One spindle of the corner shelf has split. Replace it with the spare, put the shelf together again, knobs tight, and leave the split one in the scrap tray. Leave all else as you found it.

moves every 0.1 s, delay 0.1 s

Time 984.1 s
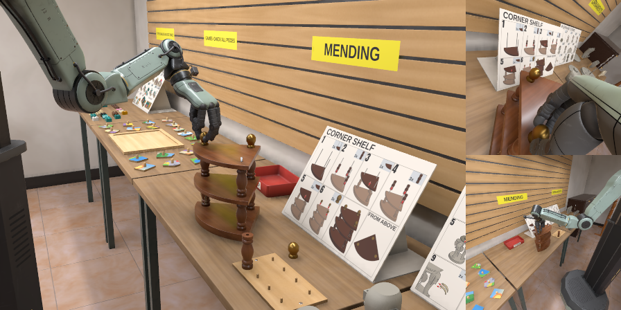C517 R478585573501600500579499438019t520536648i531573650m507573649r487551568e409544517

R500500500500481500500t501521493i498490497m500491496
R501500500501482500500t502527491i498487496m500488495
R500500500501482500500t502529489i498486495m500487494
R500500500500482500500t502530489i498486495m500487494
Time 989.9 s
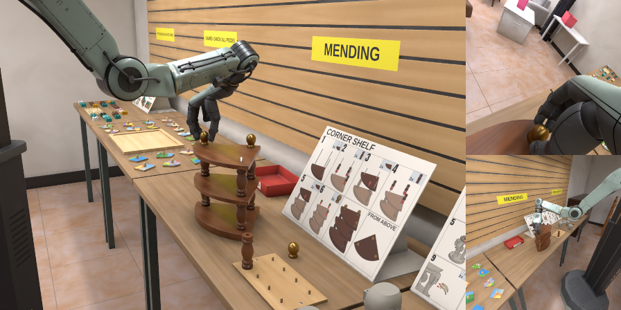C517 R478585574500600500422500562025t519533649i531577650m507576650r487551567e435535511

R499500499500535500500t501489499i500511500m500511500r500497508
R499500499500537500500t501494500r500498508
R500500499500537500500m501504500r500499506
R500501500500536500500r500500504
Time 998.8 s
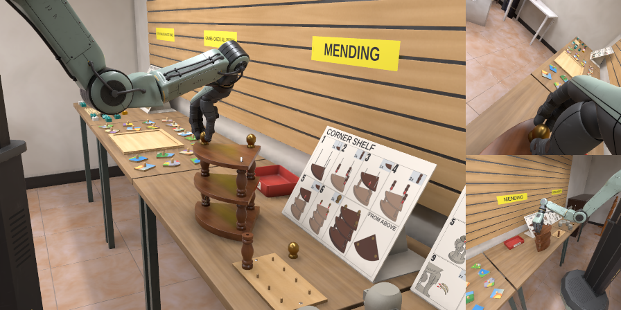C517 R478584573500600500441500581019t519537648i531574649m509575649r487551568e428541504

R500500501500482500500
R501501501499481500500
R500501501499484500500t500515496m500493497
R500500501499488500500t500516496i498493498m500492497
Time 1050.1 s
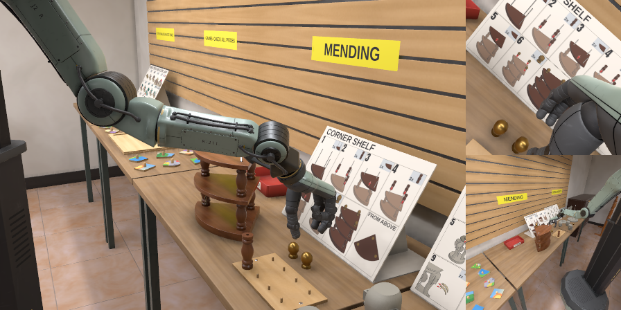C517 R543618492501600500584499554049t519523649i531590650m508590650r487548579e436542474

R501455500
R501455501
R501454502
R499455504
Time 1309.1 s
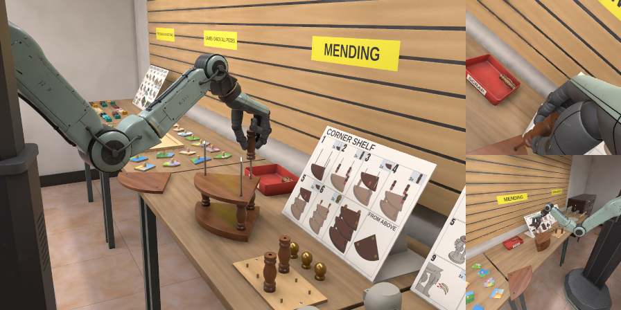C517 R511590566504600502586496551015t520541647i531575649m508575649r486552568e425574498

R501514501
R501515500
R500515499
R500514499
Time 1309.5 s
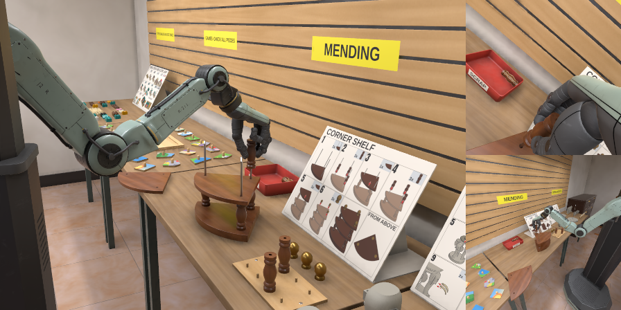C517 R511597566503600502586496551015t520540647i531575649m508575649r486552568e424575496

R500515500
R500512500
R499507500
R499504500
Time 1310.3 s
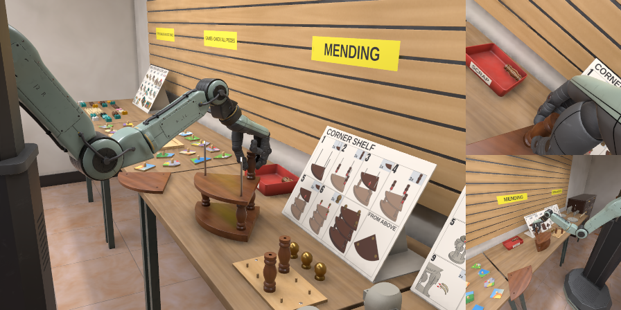C517 R511605566504600502586496551015t520541647i531575649m508575649r486552568e422577495

hold
hold
Rt501520493i497487496
R499501500
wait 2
Rt501510497i499494498m500495498
Rt501500500i501500500m500499500
Rt500499500i500501500m500501500
hold
Rt500499500i499501500m500501500
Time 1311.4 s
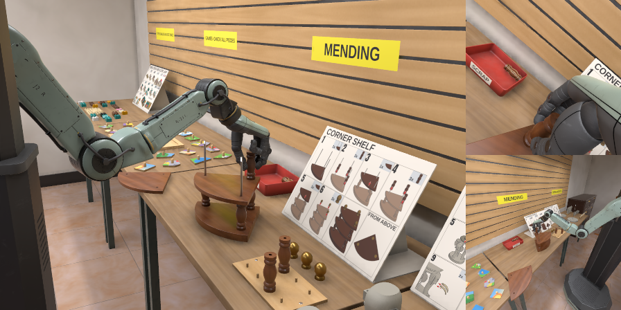C517 R511605565504600502586496551019t520539648i531576650m507576649r486552568e422577495

Rm500501500
Rt500495500i500505500m500505500r500500501
Rt500488500i500510500m501511500r500498505
Rt500486501i500514500m501514501r500499506
Rt500489501i500509500m501509501r500499506
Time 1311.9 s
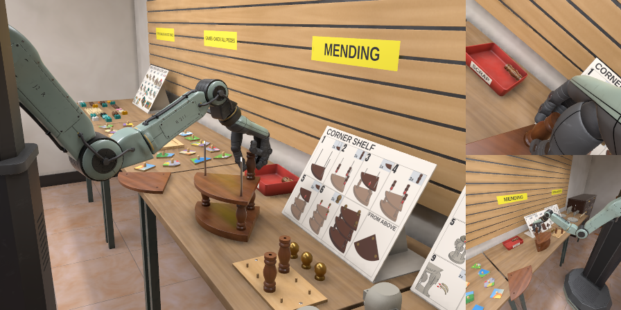C517 R511605565504600502586496551030t520533648i531582650m508582649r486551569e421577495

Rr501499506
Rr501498505
Ri500499500r501498504
Rr500499502
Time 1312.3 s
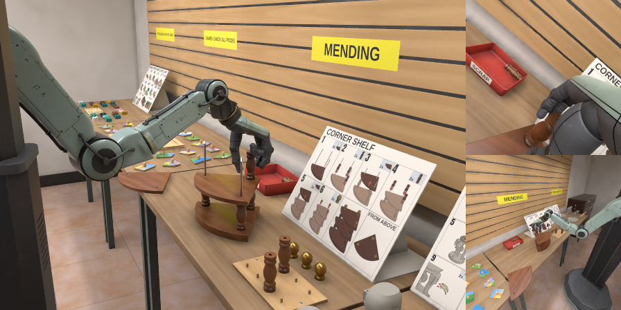C517 R511605565504600502586496551049t520523649i531591650m508591650r487549577e421577495

hold
hold
R499490500
R499479500
R499468500
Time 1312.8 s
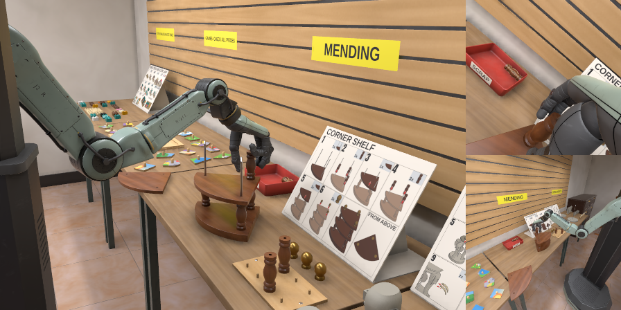C517 R511603565504600502586496551049t520522649i531590650m508591650r487548579e422577495

R500460500
R501456500
R502458496
R506468483499501501500
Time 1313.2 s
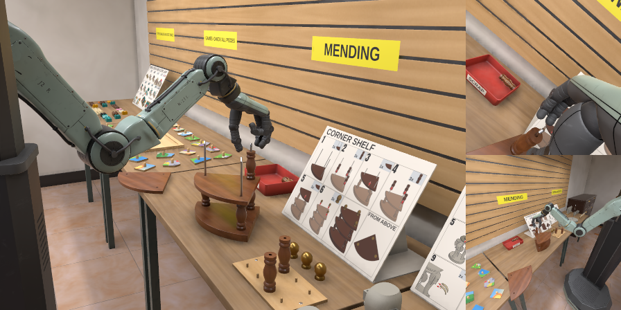C517 R511587565504600502586495551049t520522649i531590650m508591650r487548579e426573498

R512480470499502501500
R515492462499502501500
R516499458500503502500
R516502458500503502500
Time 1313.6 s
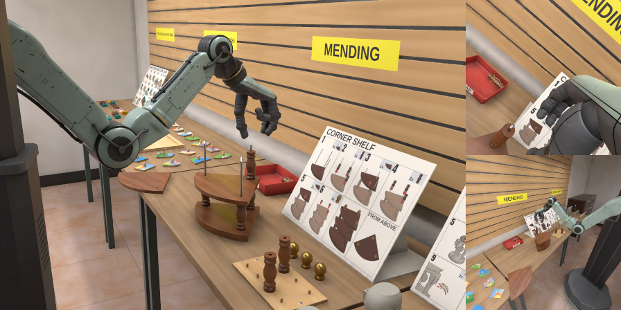C517 R515577554503600501587497549049t520522649i531590650m509591650r487548579e431571496

R515501458499502501500
R515501458499503501500
R515502459499503501500
R512505459499503501500
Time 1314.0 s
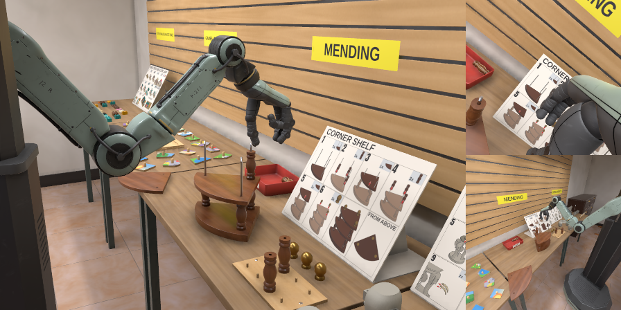C517 R522578535501600501589499545049t520522649i531590650m509591650r487548579e435572487

R509508459500503501500
R505514460500503500500
R501520462499503500500
R500522463499503500500
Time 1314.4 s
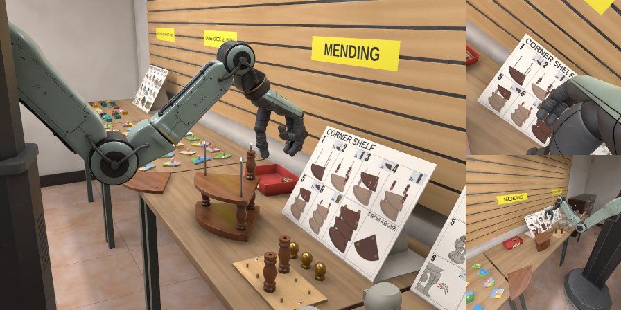C517 R527582517500600501591500541049t520522649i531590650m509591650r487548579e435575478

R500522463500503500500
R501522463500503500500
R501524463500503500500
R501527465500503500500
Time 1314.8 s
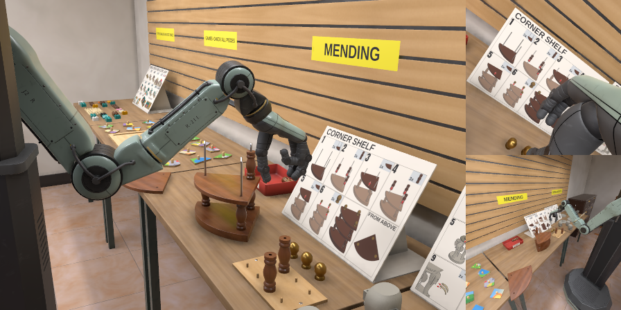C517 R527592500500600501593500537049t520522649i531590650m509591650r487548579e429579470

R501530468499503500500
R502535478
R503538488
R502533494
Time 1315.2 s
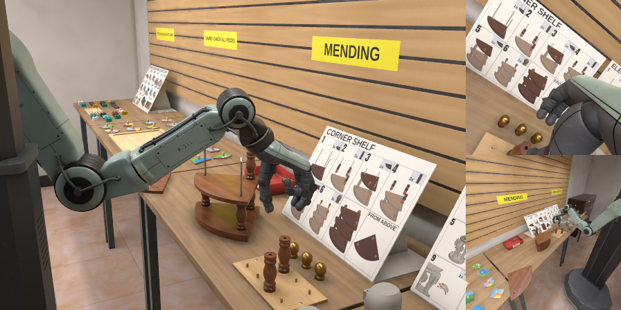C517 R528605487499600500594500533049t520522649i531590650m509591650r487548579e423583465

R501523497500501499500
R500512499
hold
hold
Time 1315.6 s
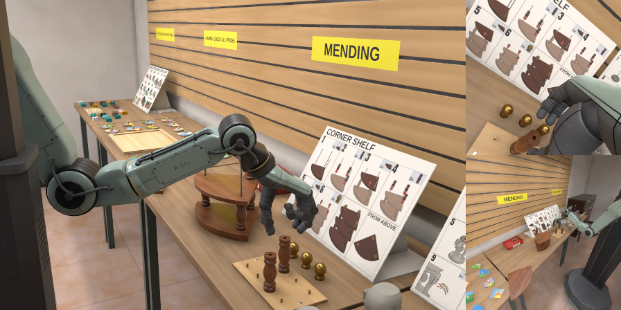C517 R529616485500600500595500533049t520522649i531590650m509591650r487548579e420584464

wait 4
R500499500
hold
hold
hold
R500504500
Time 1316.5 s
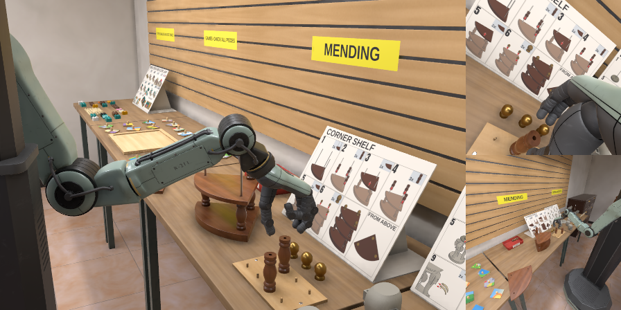C517 R529616485500600500595500532049t520522649i531590650m509591650r487548579e420584464

R500508500
R499514500
R498518500
R499519499
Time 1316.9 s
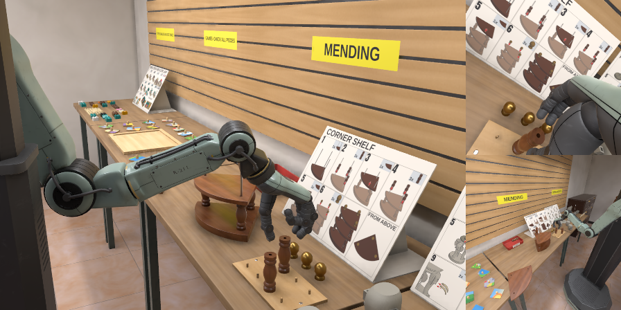C517 R529621485500600500595500533049t520522649i531590650m509591650r487548579e419585464

R499518498
R499518498
R499518498
R500514499
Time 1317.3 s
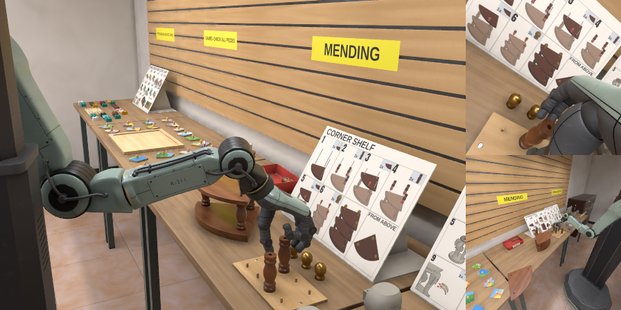C517 R529629484500600500595500533049t520522649i531590650m509591650r487548579e417585464

R500510500
R499505500
R499502500
hold
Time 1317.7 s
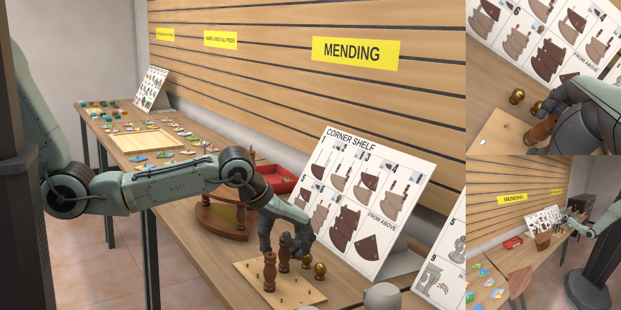C517 R528633484500600500595500533049t520522649i531590650m509591650r487548579e416586463

hold
Rt500504500i500497500m500496500
Rt500507500i500494500m500493500
Rt500510500i500491500m500490500
Rt500511500i500489500m500489500
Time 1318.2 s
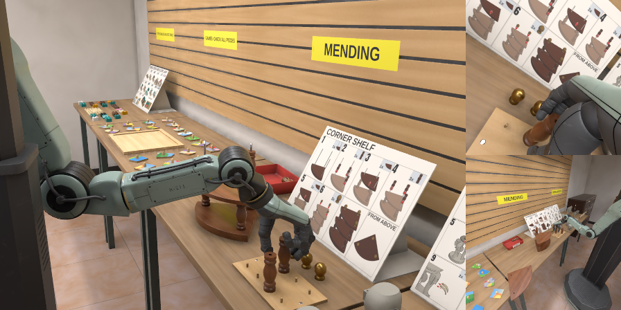C517 R529633484500600500595500533040t520527649i531586650m508586650r487548579e416586463

Rt500507500i500493500m500496500
Rt501512497i499494499m499493498r500500499
Rt499499500i500499500m500498500r500500501
Ri500497500m500499500
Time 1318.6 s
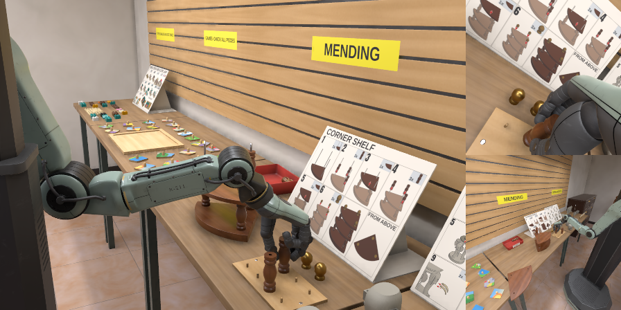C517 R529633484500600500595500532020t520538648i530577650m508577650r487548579e416586463

Rt501516495i499491498m500492497r500500499
Rt504537485i498483494m499483492r500500496
Rt506544479i497480492m499479490
Rt505537483i497482493m499481491r500500496
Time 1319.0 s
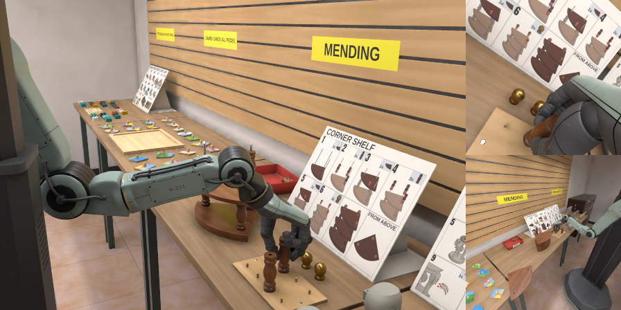C517 R529633484500600500595500533016t520540647i531574649m508576649r487548577e416586463

Rt504535485i497482493m499480491r500500497
R500498500t503530488i497484494m498482492r500500497
R500494500t503526490i497487495m498485494r500501497
R500491500t502522492i498489496m499488495r500501497
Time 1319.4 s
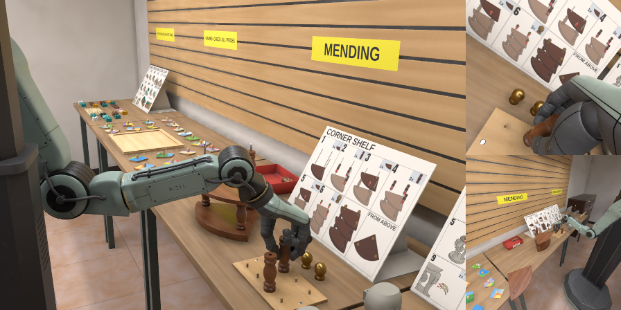C517 R529632484500600500595500532016t519540648i531574649m508576649r487548573e416586463

R500491500t502518494i498491497m500490496r500501497
R500487500t502516495i498491497m501491496r500501497
R500482500t502512497i498493498m500493498r500501497
R501473500t501509497i499494498m500494498r500501498
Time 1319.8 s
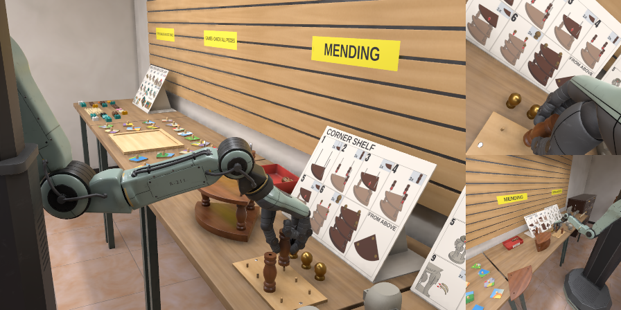C517 R528627484500600500595500533016t519539648i531574649m508575649r487550569e417586463

R500463501t502511497r500502499
R499456504500499501500t502513496i499493498m500493497
R497455508500498501500t502518495i498491498m500491497
R494457514500498500500t502521494i498490497m500490496
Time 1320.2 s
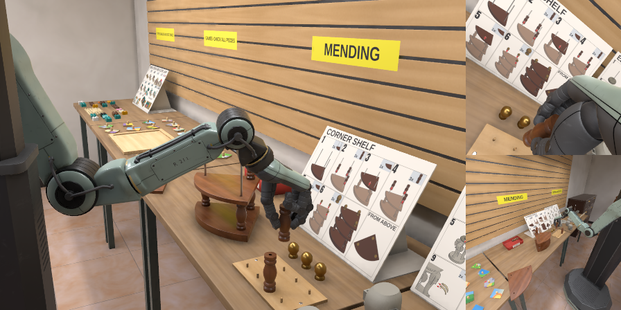C517 R528610485500600500594500533017t519539648i531574649m508575649r487552568e420584464

R491460520500497500500t502522492i498489496m500489495
R490462522500496501500t502519493m500490495
R490462522500495501500t502516495i498492497m500492497
R489464524500495501500t502515496
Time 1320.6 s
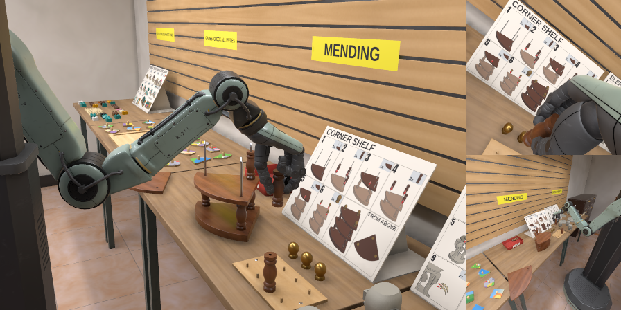C517 R524592493501600500593499538016t519539648i531573649m508575649r487552568e425582467

R487466528500496501500t503516495
R484470532500496501500i498491497m500491496
R482476536500495501500i498492497
R480481538500495501500
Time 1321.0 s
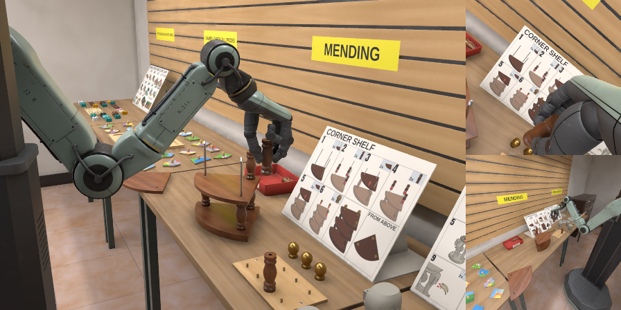C517 R518578506500600500590500544016t519539648i531574649m508575649r487552568e430579472

R479483538501496500500
R479487538501496500500
R480493539500496501500t502518494i498490497
R484501533t502519494m500491496
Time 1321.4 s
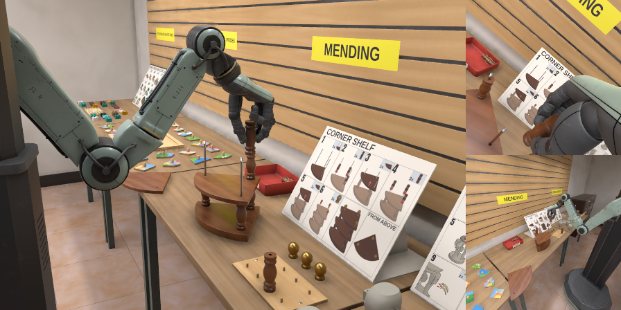C517 R508572523501600500587499550016t520539648i531574649m508575649r487552568e430577481

R490510521
R495512510
R498506503t502515495i498491497m500492497
Rt502511497i498493498m500494498r500500499
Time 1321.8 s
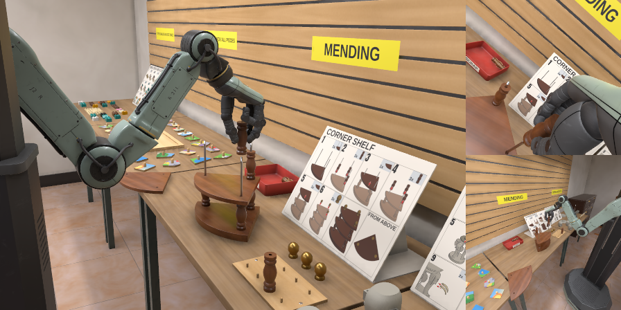C517 R504575531500600500586500551016t519539648i531574649m508575649r487552568e426578485

hold
hold
R501502500i499493498
R501504500
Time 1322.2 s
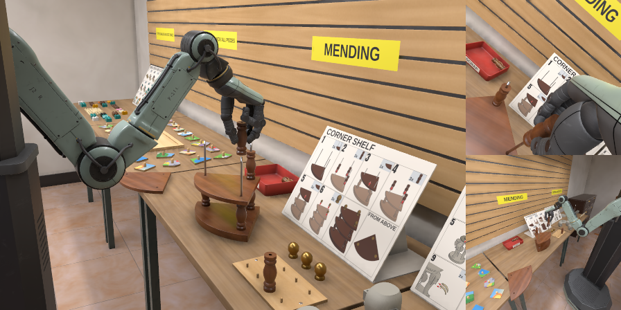C517 R504575532500600500586500551017t520539648i531574649m508575649r487552567e426578485

hold
R500501500
Rt501510497i498494498
Rm500495498
hold
R499501499t501511497m500494498
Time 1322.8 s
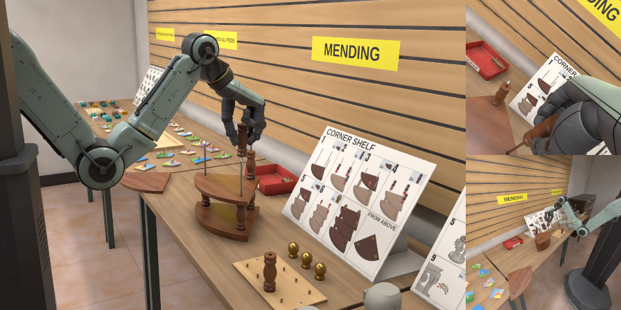C517 R505577532500600500586500551017t519539648i531574649m508575649r487552567e426579484

R498501499t502512497i499493498
hold
hold
hold
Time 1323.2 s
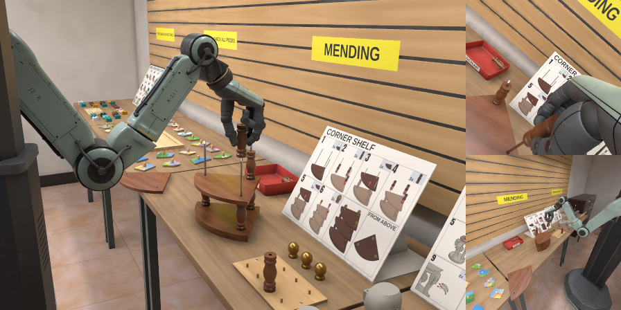C517 R504577531500600500586500551017t520539648i531574649m508575649r487552567e425579484

R500501500
R500502500t501511497
R499502500
R499502500t501510497i498494498m500495498
R500502500
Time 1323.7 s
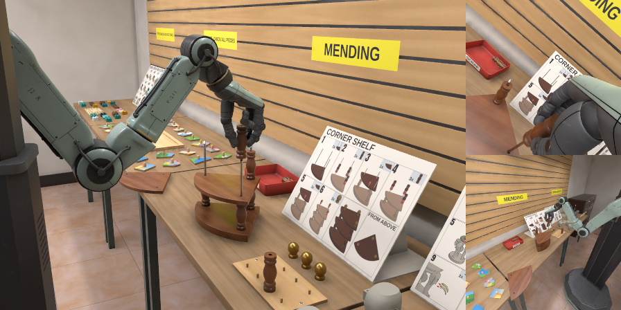C517 R504578531500600500586500551017t519539648i531574649m508575649r487552567e425579484

R500502500
R500501500
hold
Rt501512497i499493498m501494498
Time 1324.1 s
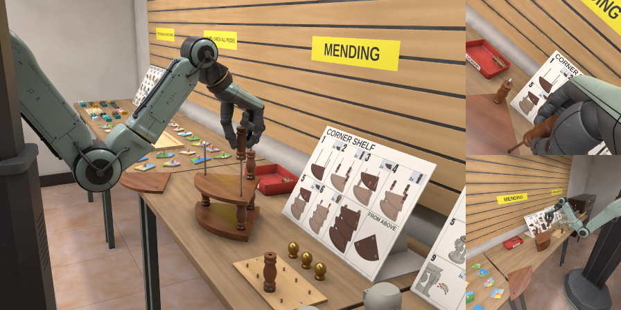C517 R504579531500600500586500551017t519538648i530574649m507575649r487552567e424579484

hold
R500500500
R500503500
R500505501t502511497m500495498
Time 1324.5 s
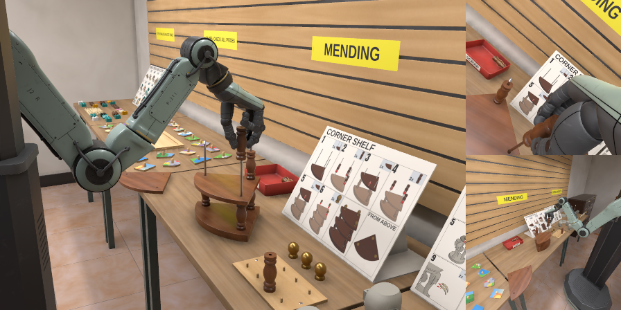C517 R504579531500600500586500551017t519538648i531574649m508575650r487552567e424579484

R500506501499500499500t502510497i498494498
R500506500
R500506501i499495498
R500506501i499494498
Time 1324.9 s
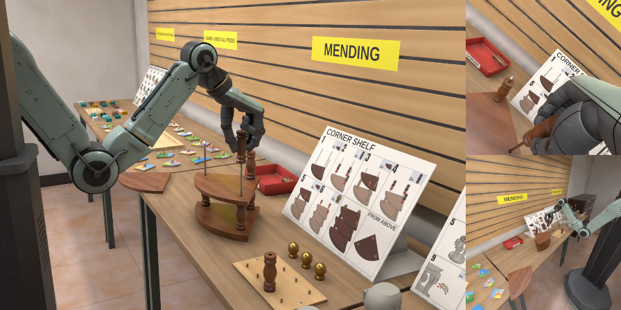C517 R504581532501600499586500551017t519538648i530574649m508575649r487552567e423580483

R500510500
R499514500t501513497i498493498m500494498
R499515500t502513496
R500515500
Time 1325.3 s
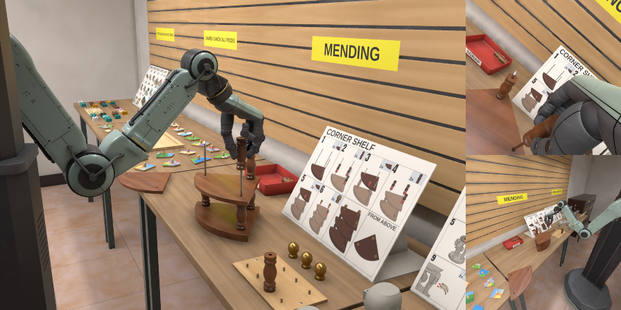C517 R504586532500600499586500551017t519538648i530574649m508575649r487552567e420582482

R500515500
R500515499
R500515499
R500515499
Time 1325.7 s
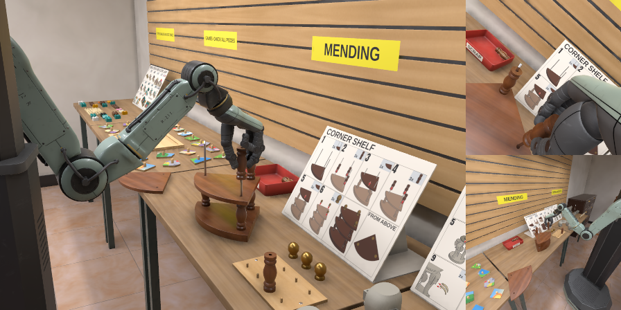C517 R504593532500600499586500551017t520539648i530574649m508575650r487552567e417583480

R500515500
R500515500
R500515500
R500514501
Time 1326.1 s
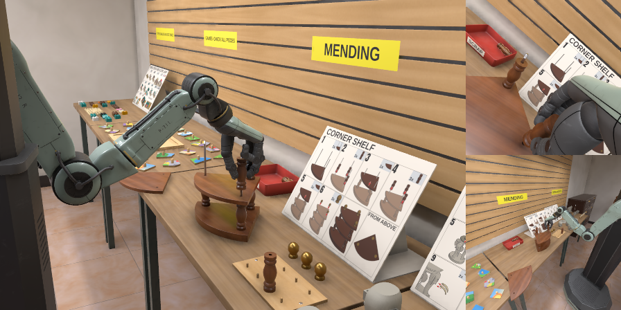C517 R504600532500600499586500551017t520539648i530574649m508575650r487552567e414585479

R500510501
R500505500
R500504500
R500504500
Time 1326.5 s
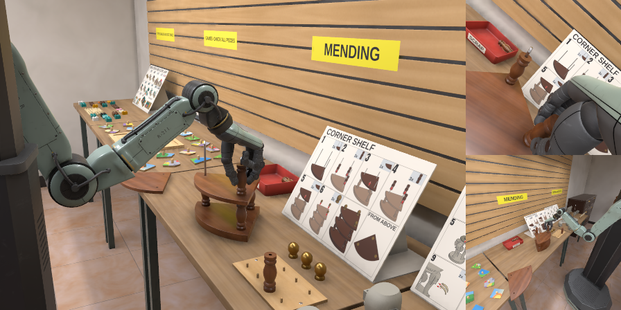C517 R504604532501600499586500551017t520538648i530574649m508575649r487552567e412586478

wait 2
Rt501513497i499493498
hold
Rt500507498i500496499m500497499
Rt500500499i499500500m500499500
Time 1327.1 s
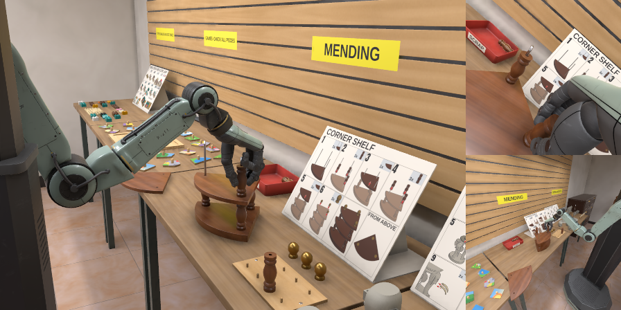C517 R504605532501600499586500551017t520538648i530574649m508575649r487552567e412586478

Rt500499500i499501500m500501500
hold
Rt501500500i500501500m500502500
Rt500499500i500501500
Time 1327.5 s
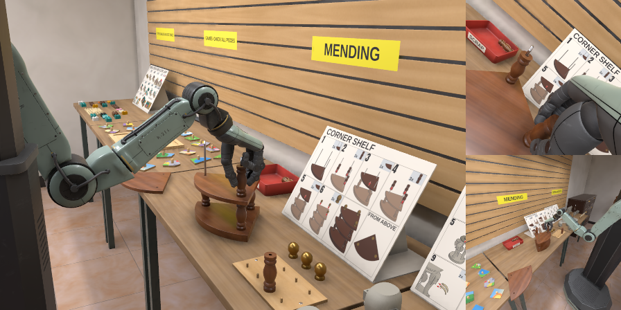C517 R504605532501600499586500551022t520536648i530576650m508577650r487552567e412586478

Rt500495500i500505500m500506500r500500501
Rt500490500i500510500m500509500r500498506
Rt500489500i501512500m500511500
Rt500491500i501509500m500509500r500499506
Rr500499506
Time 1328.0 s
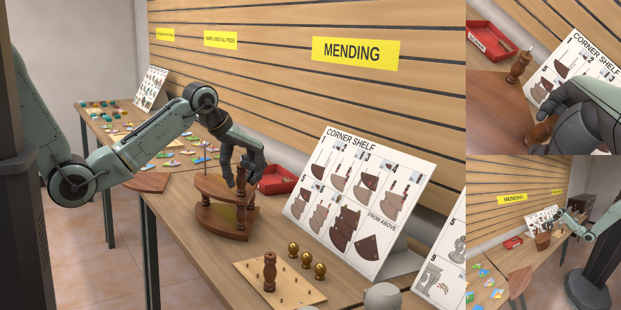C517 R504605532501600499586500551042t519526648i530587650m508587650r487550572e412586478

Rr500499506
Rr500499505
hold
hold
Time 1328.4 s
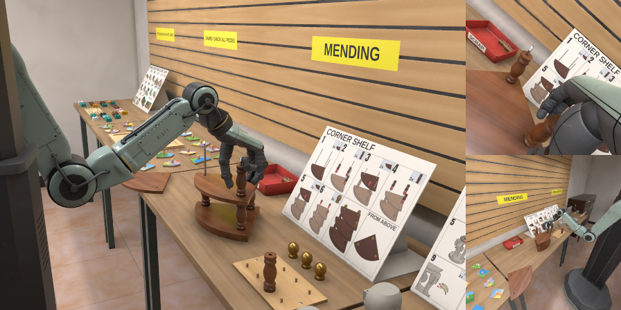C517 R504605532501600499586500551049t519522648i531590650m508591650r487549579e412586478

hold
R500490500
R500479500
R500467499
R500459499
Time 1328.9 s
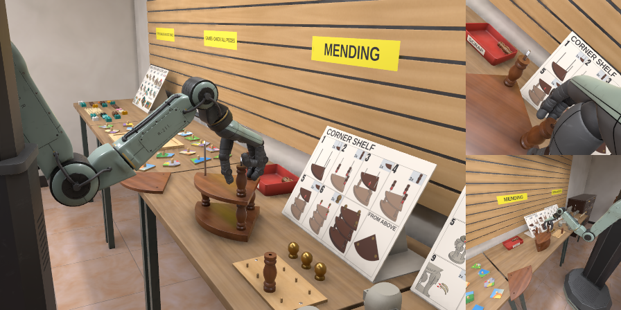C517 R504600532501600499586500551049t519522648i531590650m508591650r487549580e414585479

R500455498
R501456494
R506470481500502501500
R510487467500505501500
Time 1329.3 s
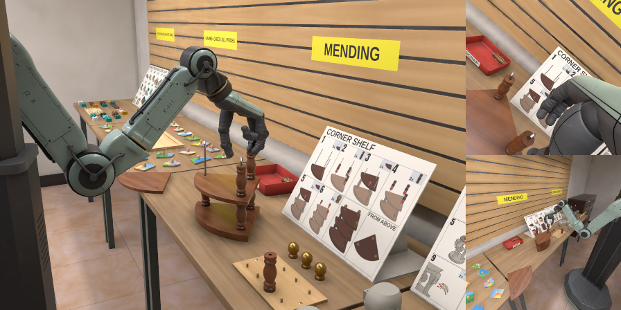C517 R504581530501600499586499550049t519522648i531590650m508591650r487549580e422581482

R513499458500506501500
R513505456500506500500
R512508457500506500500
R510510459500507500500
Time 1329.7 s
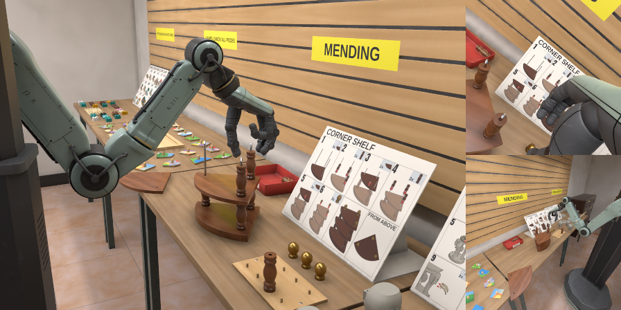C517 R510579513500600500590500543049t519522648i531590650m508591650r487549580e425581476

R508513459500507500500
R506517460500506500500
R505521460500506500500
R504522460499507500500
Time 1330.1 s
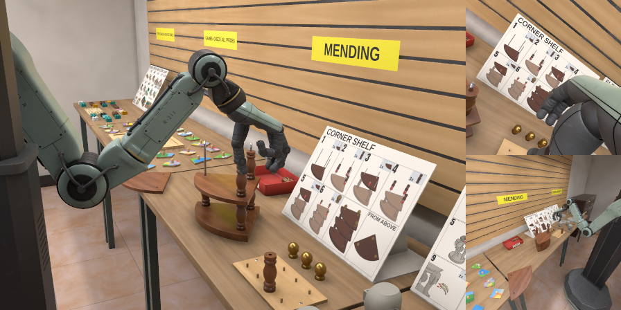C517 R514585495500600501594500534049t519522648i531590650m508591650r487549580e422583468

R503522460499507500500
R504521461500507500500
R504523463500507500500
R504526466499506499500
